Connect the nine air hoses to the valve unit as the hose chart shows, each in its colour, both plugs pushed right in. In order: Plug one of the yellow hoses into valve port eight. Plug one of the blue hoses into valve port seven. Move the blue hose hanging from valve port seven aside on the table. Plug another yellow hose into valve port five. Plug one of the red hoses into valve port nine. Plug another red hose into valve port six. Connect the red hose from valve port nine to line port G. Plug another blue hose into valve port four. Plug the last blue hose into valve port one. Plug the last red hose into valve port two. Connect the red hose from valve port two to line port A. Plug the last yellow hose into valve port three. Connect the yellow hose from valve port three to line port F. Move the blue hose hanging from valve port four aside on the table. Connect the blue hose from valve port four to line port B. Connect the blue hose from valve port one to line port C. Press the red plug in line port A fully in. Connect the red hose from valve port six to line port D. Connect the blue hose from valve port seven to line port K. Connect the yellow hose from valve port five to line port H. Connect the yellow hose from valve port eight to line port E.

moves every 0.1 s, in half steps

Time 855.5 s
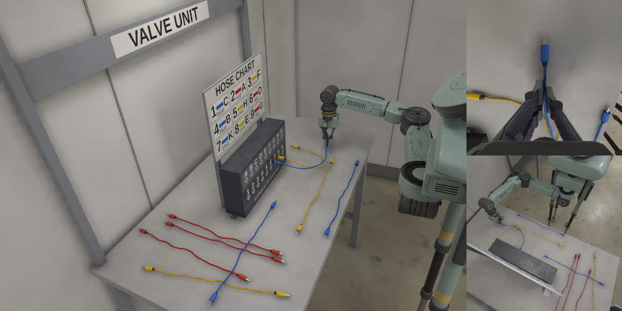C533 R588724600501600499589499455003e656674542

R504538510
R502526503501500502526
Re505496497
R500502500500500500500
hold
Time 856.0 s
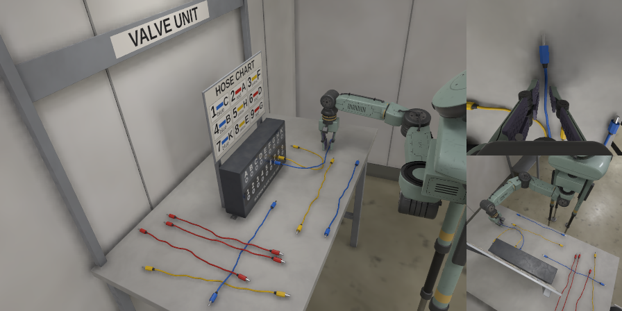C533 R588729601500600500589500455019e656676542

hold
hold
hold
hold
R500478500500500500505
R500454500
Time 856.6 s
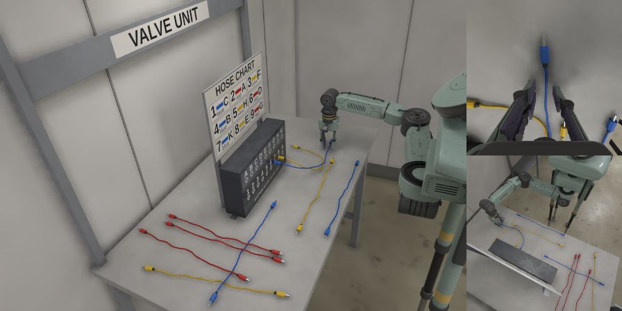C533 R588726601500600500589500455034e656675542

R500440500
R500444500
R500456500
R500470500
R500486500
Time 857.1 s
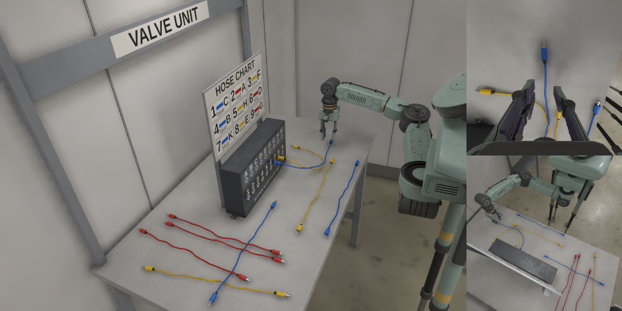C533 R588714601500600500589500455034e654670542

R500496500
hold
hold
R492494479501492502500e510490494
R481490455503482501500e517486489
R470486429503468501500e520490490
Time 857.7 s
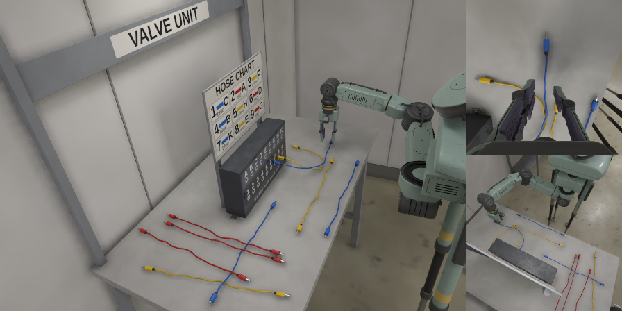C533 R585713594500600501593501463034e656668540

R462490413502454499500e518494491
R459492405503444498500e514492491
R458492399503436498500e510494494
R457492397503430501500e503498498
R458492403503428501500e501504502
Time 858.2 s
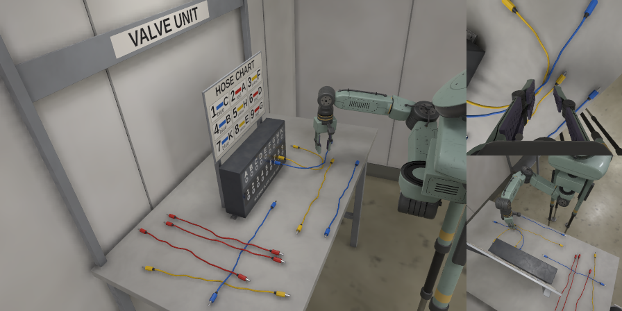C533 R575710571499600505599500512034e659667538

R460494407503426501500e494510506
R459494405503424501500e489512509
R460496410502424503500e486516511
R461498411502424503500e482518513
R461502411502422503500e475522516
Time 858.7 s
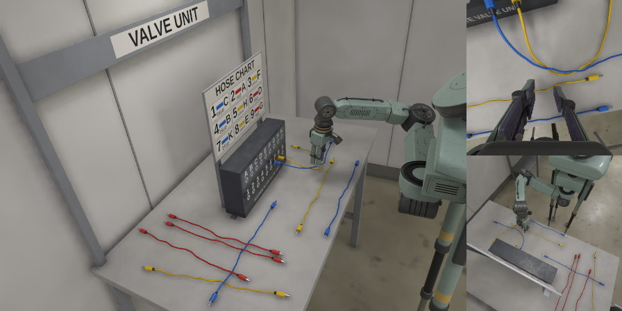C533 R564709544493600507563499578034e657670541

R461506411500422504500e471524518
R461506411500424504500
R462508413500424504500
R461508411500424504500
R460510410499426506500e442524517
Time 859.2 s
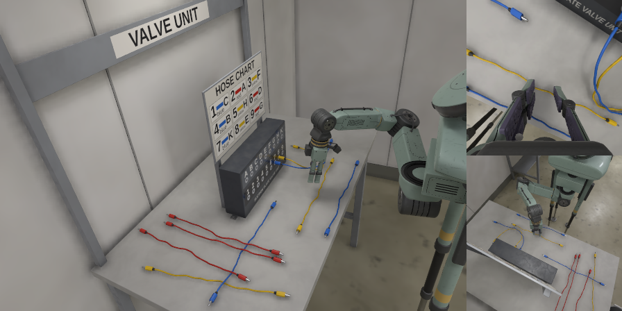C533 R553711520486599500496499600034e645677546

R460508407498428504500e437520516
R460508402498426504500e424520515
R459510401496428505500e415522511
R457512397496432505500e407520506
R459512401498440504500e406514500
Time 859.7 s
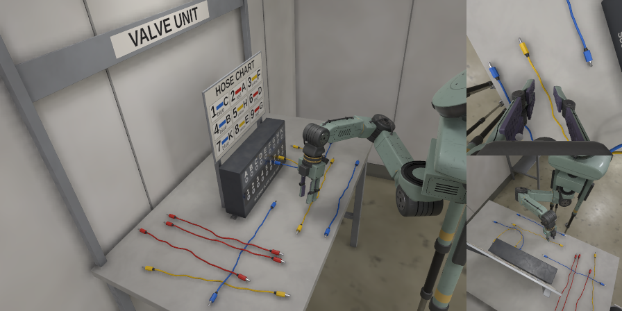C533 R542714493486598489436499577034e624681549

R460512407497448502500e410510495
R466518424497460502500e423508490
R473524439497472502500
R484528460498484501500
R494524483498494501500
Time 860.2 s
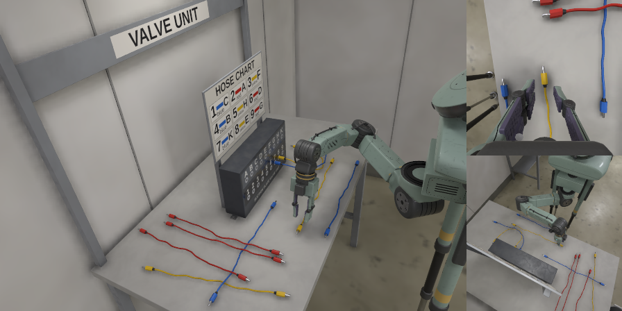C533 R535720477489598484417500556034e605684547

R498516497
R500508500
hold
hold
hold
R498516501500494500500
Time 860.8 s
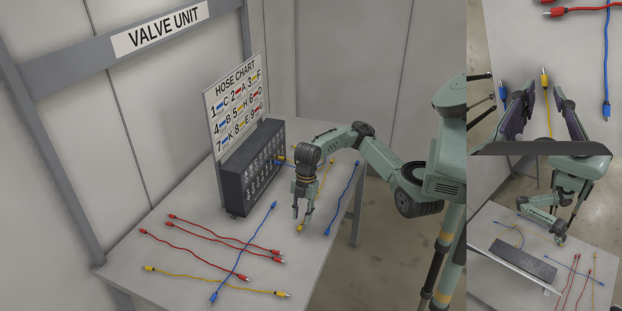C533 R535721477489598484417500556034e605686547

R497532502500486500492
R496534500500488500500
R499528498500492500490
R500518500e503504501
R500512500
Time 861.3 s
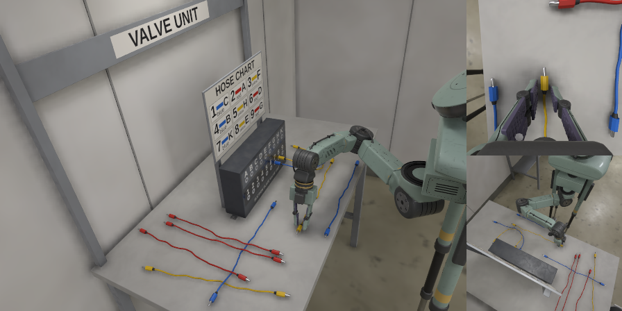C533 R535728477490598482412500548023e605690548

hold
hold
R500502500500500500477
hold
hold
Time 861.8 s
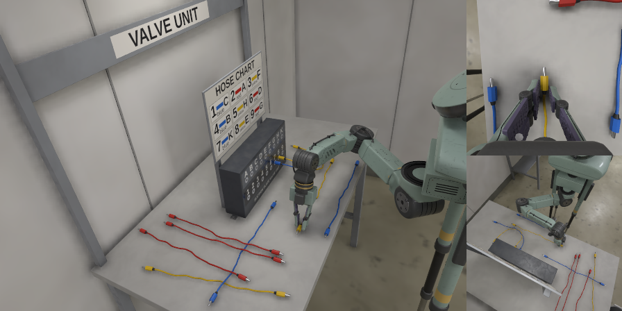C533 R535729477490598483413500548014e605690548

hold
hold
hold
hold
hold
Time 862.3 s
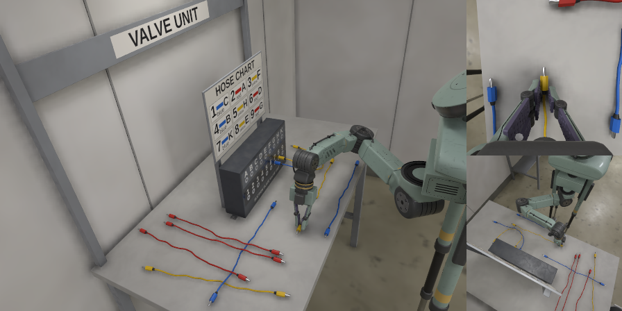C533 R535729477490598483413500548013e605690548

R499478503500502500500
R499456510500510500500
R498446530500530500500
R494450551500550500500e537460503
R490462567500564500500e547462503
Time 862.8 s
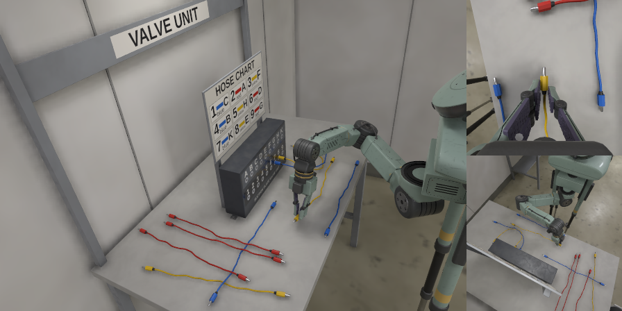C533 R534720481487598484421500561013e609684548

R489478573500572500500e549468502
R490486575500576500500e547466499
R491488572500578500500e540464496
R491488572500578500500e535464495
R491488572500576500500e529466494
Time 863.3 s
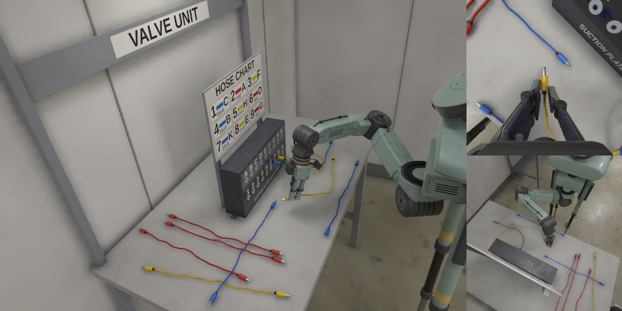C533 R532715501481598495478500597013e621675548

R491486576501578502500e522464491
R491486579503576501500e517464489
R486488580500566500500e508470490
R482492577500552500500
R475496570501532502500
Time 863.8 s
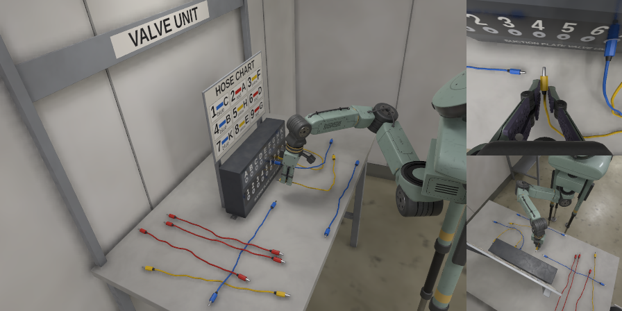C533 R528711523482598509546501589013e624667545

R470500554
R470504535
R477506519
R486504509
hold
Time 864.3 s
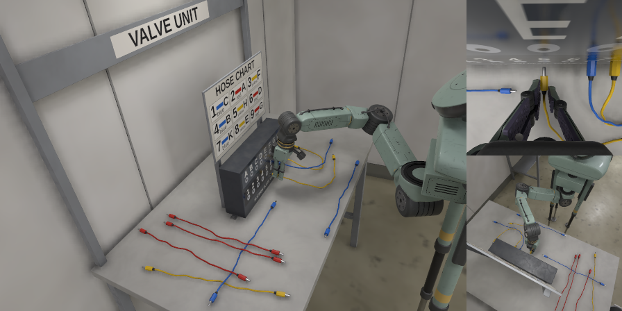C533 R522712532482598510550500587013e620669546

hold
hold
R498500501
R495500503501500497500
R490500504
R489502505
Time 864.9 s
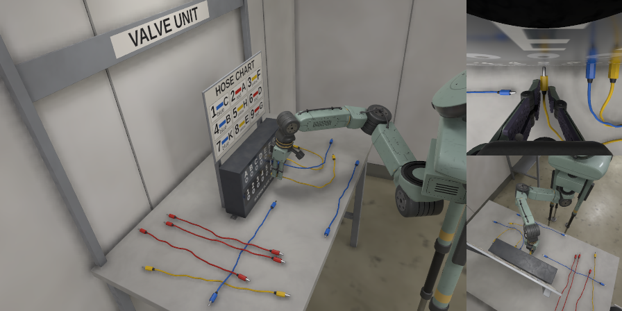C533 R521712533483598510550500587013e618669545

R490502506
R490500506e493494497
R492500505
R490500506
R488500507
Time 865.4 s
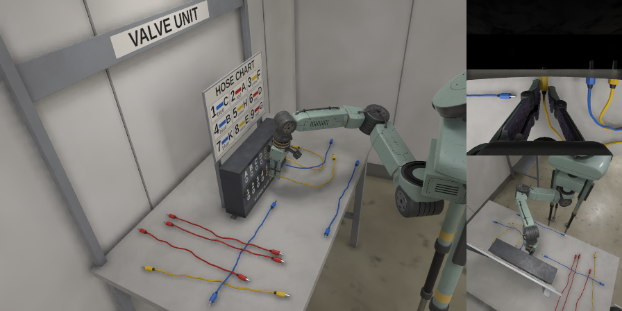C533 R519712534484598510550499587013e616668545

R485500507
R486500509502500503500
R485500510
R483500511
R486500509
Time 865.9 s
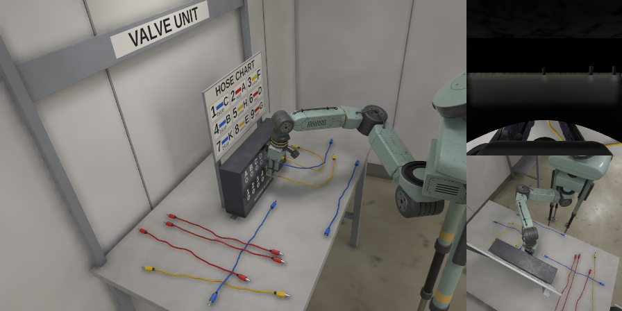C533 R516712535484598510550499587013e614669545

R497500502501502502500
R500500500
R502500499
hold
hold
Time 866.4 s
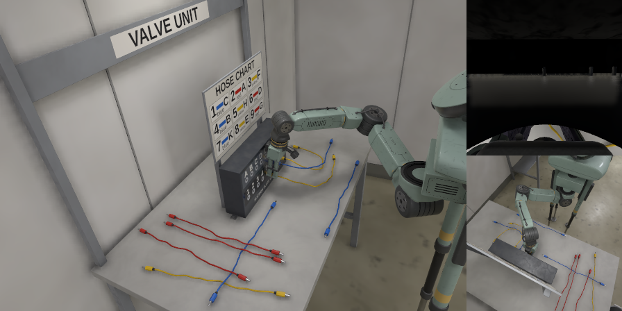C533 R516712535483598511550499586013e614669545

R500500500499500498512
hold
R502500499500500500500
hold
hold
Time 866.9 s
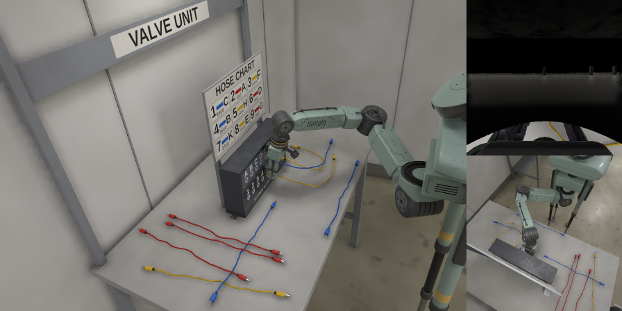C533 R517712535483598510550499586026e614669545

hold
R503490498
R511468495
R518456479500492500500e513478494
R521460454500478500500e516480495
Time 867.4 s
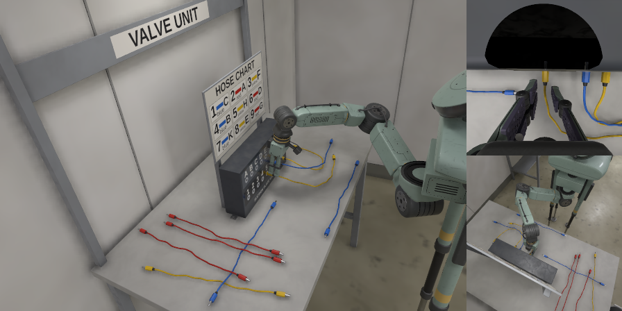C533 R519707533483598510548499587026e616666544

R513476430500458500528e504496500
R498496421499440498500e486516504
R485508420499426498500e468528506
R482512422499420498500e461532506
R483512428497418499500e460534504
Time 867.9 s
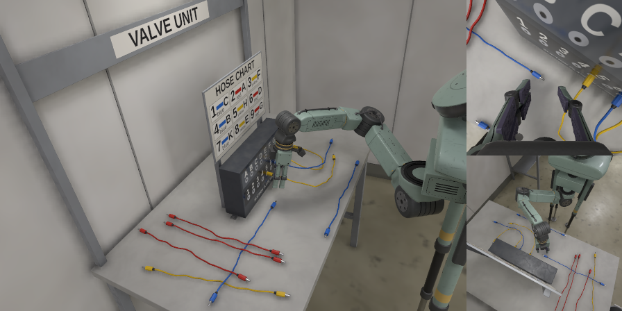C533 R518705511481598498487500599054e611670545

R485512431498416501500e458532501
R486510436500418500500
R487510437500418500500
R486510440499416498500e444530490
R485510443499418498500e444524486
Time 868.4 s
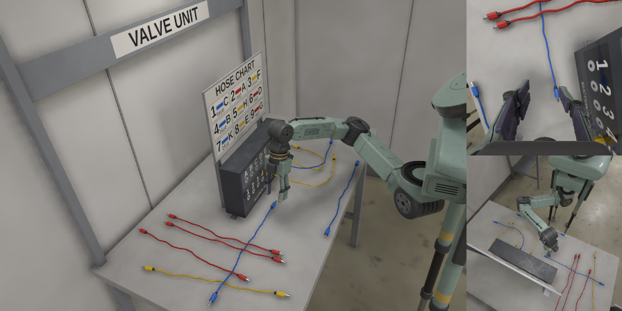C533 R514708496487598486426500567054e598678544

R486510440498416501500e442522482
R488510439498416501500e448498478
R489510441500418500500e451488474
R489508441500418500500e445488469
R486510440500416500500e444484464
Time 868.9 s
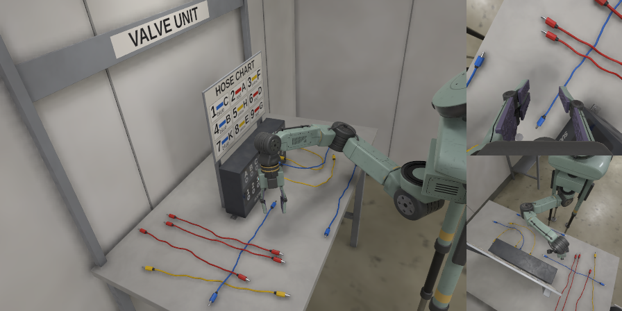C533 R511710479503598481401501488054e583679537

R486510440498418501500e447476460
R486510436498418501500e446476456
R485510431498418501500e439490451
R484512430500422500500e437492445
R483516432500428500500e446484444
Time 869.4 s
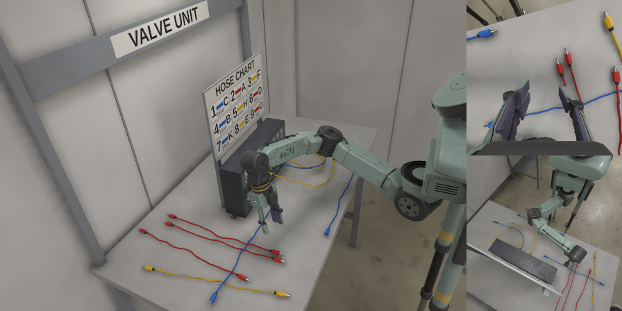C533 R507714461516598488435501424054e567674525

R486518436498438501500e451492448
R488524444498452501500e456510457
R489528457499468503500e470516471
R493528478501484502500
R499520491
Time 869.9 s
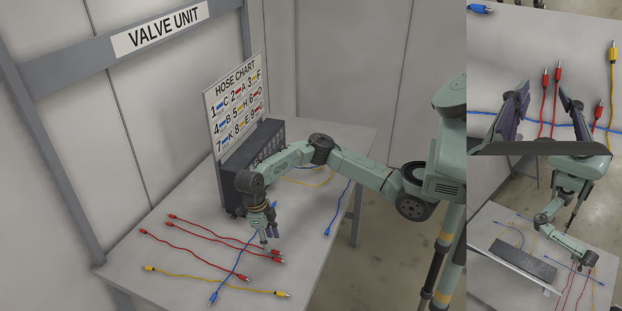C533 R504719450519598493463501407054e558675515

R501512497
R500506500
hold
hold
hold
R500516500498506501470
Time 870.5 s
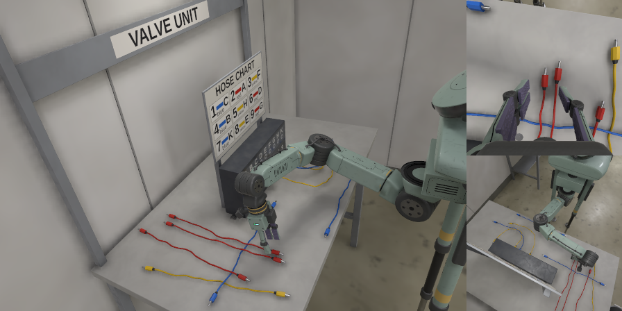C533 R504721450519598493463501407054e557676515

R498530501498510501466
R499534503500508500500
R500528500500506500500
R500518500e503504505
R500512500
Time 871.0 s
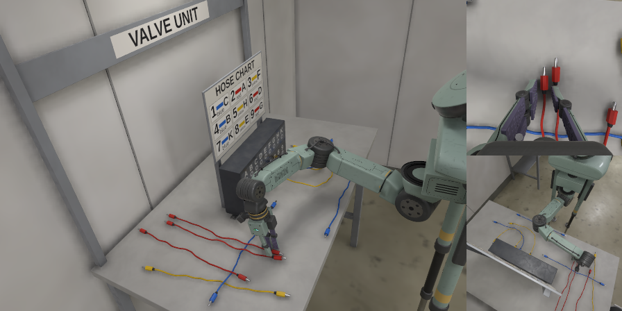C533 R504728450518598491457500410021e558680517

hold
hold
R500506500500500500480
hold
hold
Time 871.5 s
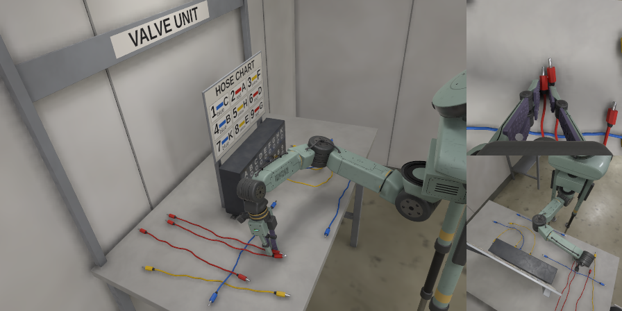C533 R504729450517598491457499410015e558680517

hold
hold
hold
hold
hold
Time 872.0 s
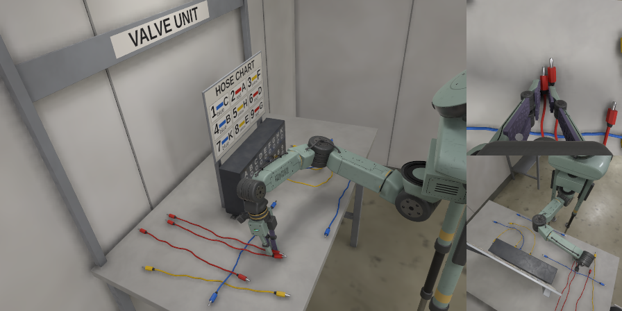C533 R504729450517598491457499410013e558680517

hold
hold
hold
hold
hold
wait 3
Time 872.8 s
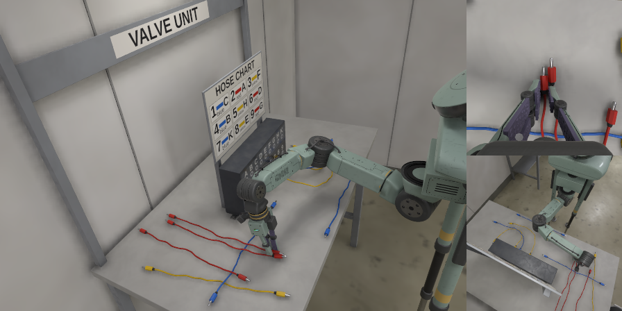C533 R504729450517598491457499410013e558680517

R503480501
R510454501502504499500
R532430491500514500500e519458507
R558422487500526500500e532448517
R581424482500534500500e545450526
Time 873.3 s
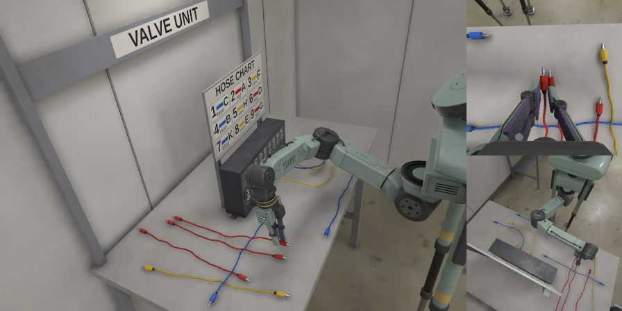C533 R513714448515598489445499416013e562672519

R597430477499538498500e551452529
R604434474498542497500e559448529
R606436473498548497500e552462526
R604438474498550497500e545478523
R603440476500552496500e534490521
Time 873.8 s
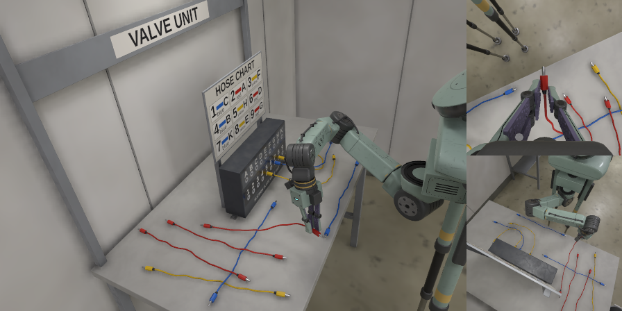C533 R540697441510598483416499446013e576661526

R603438476500554496500e531488516
R599440478498556497500e528486511
R600440487499558498500e529488512
R599442499499558498500e533490515
R589450529494560499500e556504533
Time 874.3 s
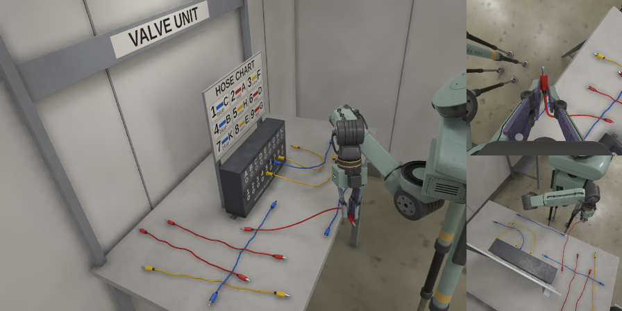C533 R566681438499598479400498496013e585658530

R574462557491560501500
R543484587494560499500
R512502606500562496500e628526549
R490514612503562493500e628524538
R480522612505562492500e609522523
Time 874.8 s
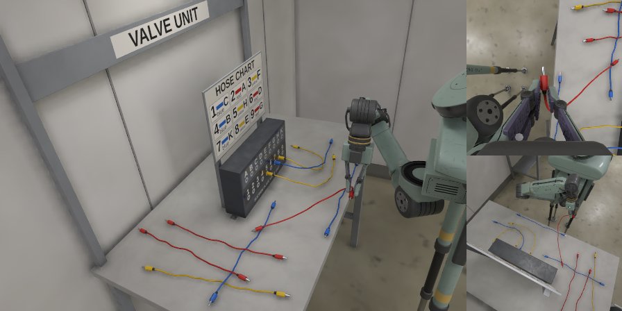C533 R572680463489597480413500550013e614664543

R473526614504564495500e595526516
R470526611502562499500e587528511
R472526610503560501500e596510499
R470526611503562501500e600492487
R470526611501560502500e582494484
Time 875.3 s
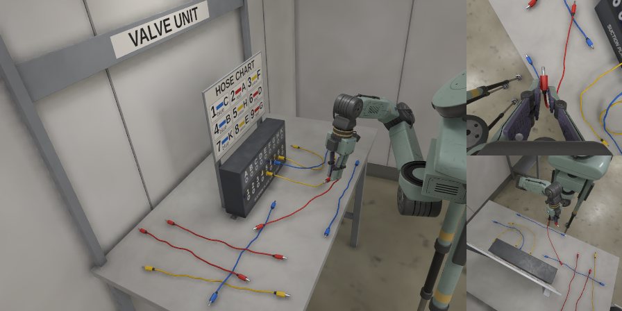C533 R565687492482598489453501588013e639668545

R470526614501560502500e559502489
R469526616501560502500e544504491
R471526615503556501500e531500492
R470528618503554501500e520500494
R470528618503554501500e510498496
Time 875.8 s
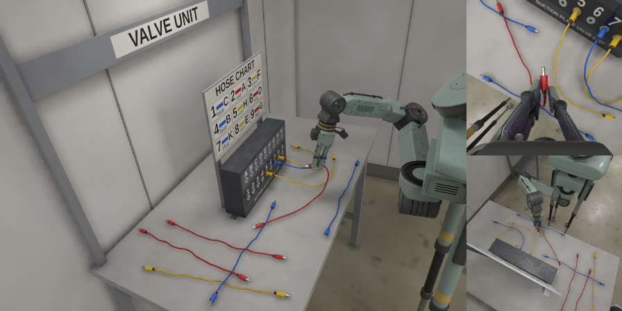C533 R557694523480598499503501600013e650669543

R470530618503552501500e502498499
R470528621503548501500e494498502
R470528621503544501500e482500505
R469530619503542501500e474502507
R470530614503536501500e472506508
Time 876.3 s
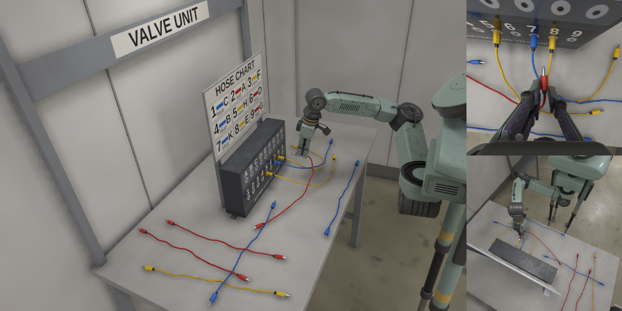C533 R548702554482598508544501590013e646669543

R472530602503528501500e470508509
R476536574503516501500e476516510
R479544549e485522510
R484542527e488520507
R489530512
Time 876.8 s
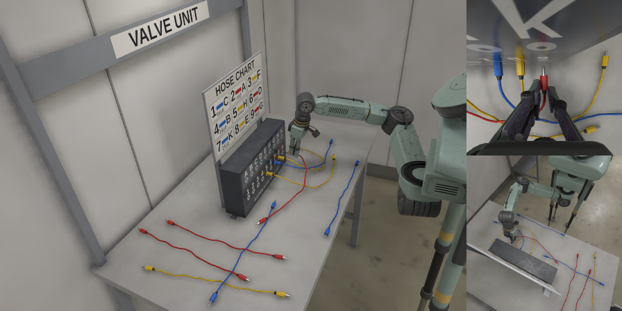C533 R543711568483598510552500585013e640673546

R495514503501500502500
hold
R500500500
hold
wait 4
R497500502
